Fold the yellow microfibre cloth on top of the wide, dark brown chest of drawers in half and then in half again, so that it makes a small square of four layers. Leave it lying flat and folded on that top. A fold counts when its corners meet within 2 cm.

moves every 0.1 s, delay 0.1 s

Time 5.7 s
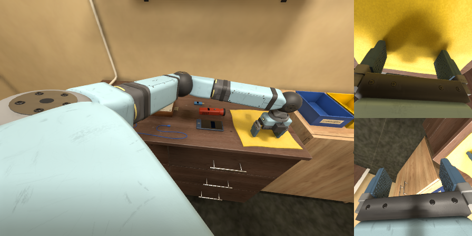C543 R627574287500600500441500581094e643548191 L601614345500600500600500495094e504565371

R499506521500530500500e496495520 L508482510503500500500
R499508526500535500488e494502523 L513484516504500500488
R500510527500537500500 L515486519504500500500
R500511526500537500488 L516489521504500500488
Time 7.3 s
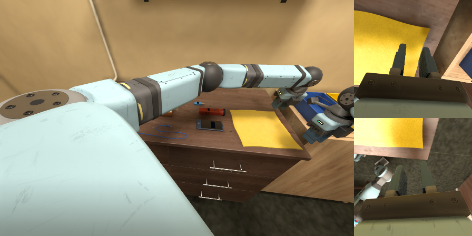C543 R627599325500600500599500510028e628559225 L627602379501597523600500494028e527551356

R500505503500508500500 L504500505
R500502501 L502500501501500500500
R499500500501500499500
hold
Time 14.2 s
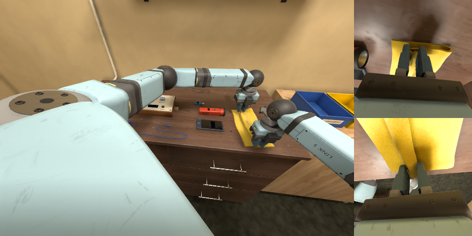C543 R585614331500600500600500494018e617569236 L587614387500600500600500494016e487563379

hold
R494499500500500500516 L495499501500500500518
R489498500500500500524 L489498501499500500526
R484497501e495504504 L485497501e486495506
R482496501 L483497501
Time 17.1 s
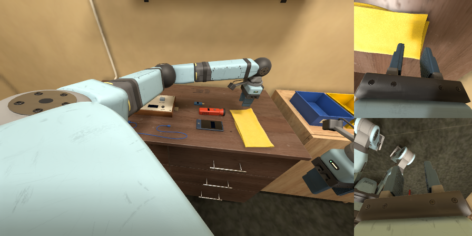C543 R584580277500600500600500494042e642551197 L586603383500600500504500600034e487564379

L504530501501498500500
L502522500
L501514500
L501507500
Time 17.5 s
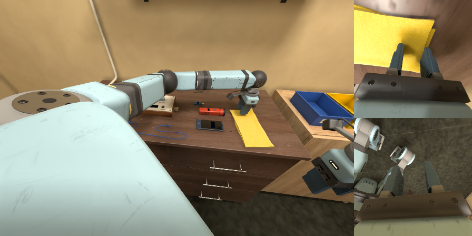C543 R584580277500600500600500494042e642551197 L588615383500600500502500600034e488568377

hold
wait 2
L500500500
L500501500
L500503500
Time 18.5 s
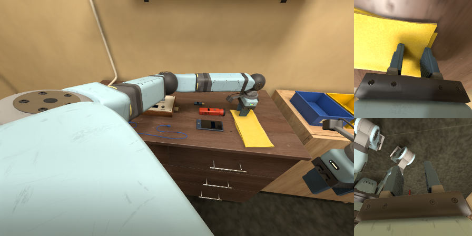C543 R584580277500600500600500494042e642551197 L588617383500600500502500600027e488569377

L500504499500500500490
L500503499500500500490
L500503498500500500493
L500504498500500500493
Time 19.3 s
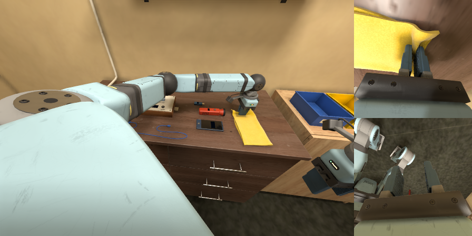C543 R584580277500600500600500494042e642551197 L588617382501600500502500600009e488569377

hold
hold
L500490496
L499479490
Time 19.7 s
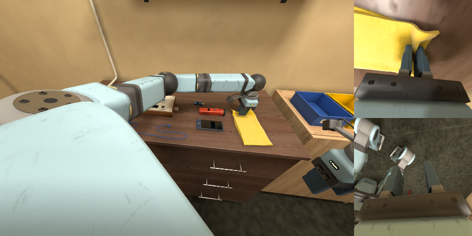C543 R584580277500600500600500494042e642551197 L588617382500600500502500600009e488569377

L499473483499499500500
L499470477499498500500
L499473471500498500500
L499479468500498500500
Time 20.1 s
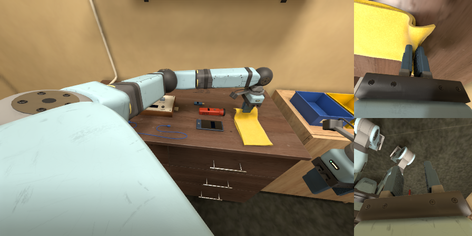C543 R584580277500600500600500494042e642551197 L588606375500600500501500600008e488566378

L499486467500498501500
L499492468500498501500
L500497474e505500498
L500501481499499500500e503500499
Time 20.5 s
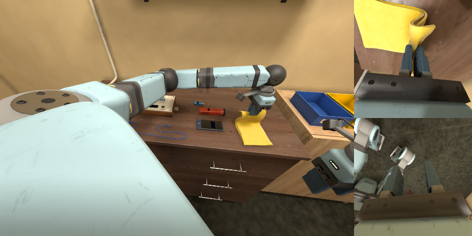C543 R584580277500600500600500494042e642551197 L587599359500600500498499600008e490565377

L500501490
hold
hold
hold
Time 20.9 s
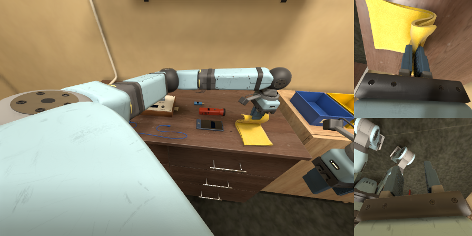C543 R584580277500600500600500494042e642550197 L587599355500600500497500600008e491565377

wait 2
L499504492500499500500
L499507483500498500500
L499512480500498500500
L499516481500498500500
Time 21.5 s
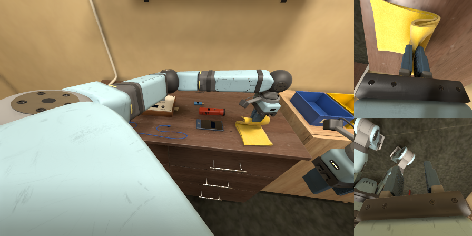C543 R584580277500600500600500494042e642550197 L587601350500600500495500600008e491568376

L499519485500498500500
L500519490
L500516493
L500512496500499500516
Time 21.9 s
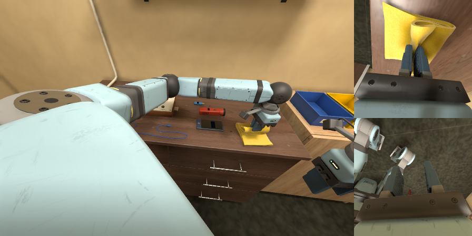C543 R584580277500600500600500494042e642550197 L587609344500600500494500600008e492572375

hold
L500501500500500500500
L500500500
hold
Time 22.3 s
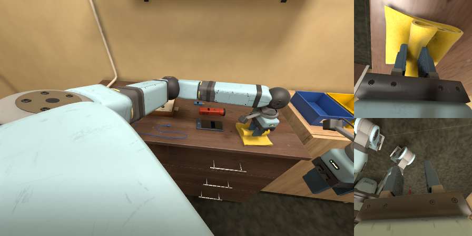C543 R584580277500600500600500494042e642550197 L587611344500600500493500600024e492573374

hold
L499499495500500500524
L499497489500500500536
L500496485
L500494484
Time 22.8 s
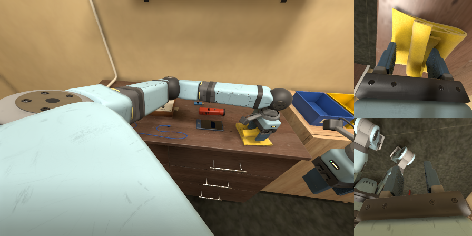C543 R584580277500600500600500494042e642550197 L587610340500600500493500600060e493573374

L499486485
L497478486
L492471486e503487503
L488466486
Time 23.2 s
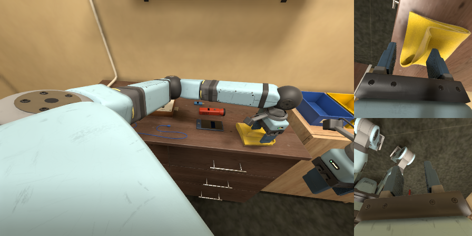C543 R584580277500600500600500494042e641550197 L585601333500600500493500600060e495570374

L484465487e497478508
L481465488e495469511
L478465490e491463513
L478468492e489470511
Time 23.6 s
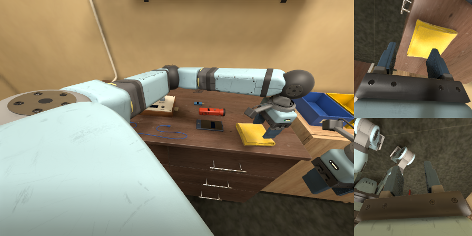C543 R584580277500600500600500494042e641551197 L576585328500600501493500600060e492557379

L481474494e491480507
L486482496e493484505
L493491498e495487504
hold
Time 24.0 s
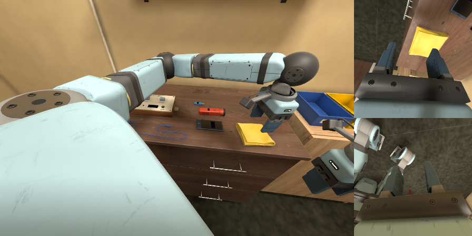C543 R584580277500600500600500494042e642551197 L570577326500600500493500600060e489551381

L500500500
hold
hold
hold
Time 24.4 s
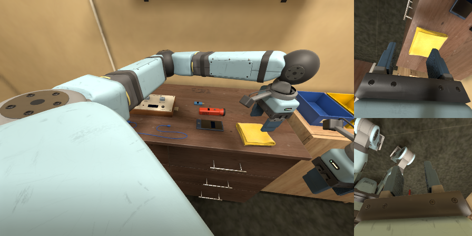C543 R584580277500600500600500494042e642550197 L570577326500600500493500600060e489549381

hold
hold
hold
hold
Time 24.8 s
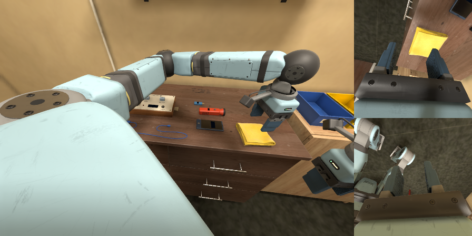C543 R584580277500600500600500494042e642550197 L570577326500600500493500600060e489549381

hold
hold
hold
hold
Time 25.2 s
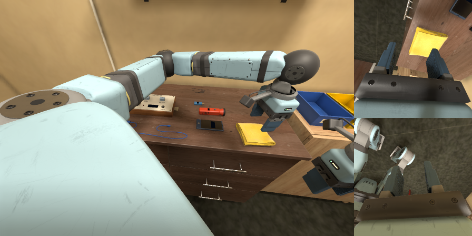C543 R584580277500600500600500494042e642550197 L570577326500600500493500600060e489549381

done
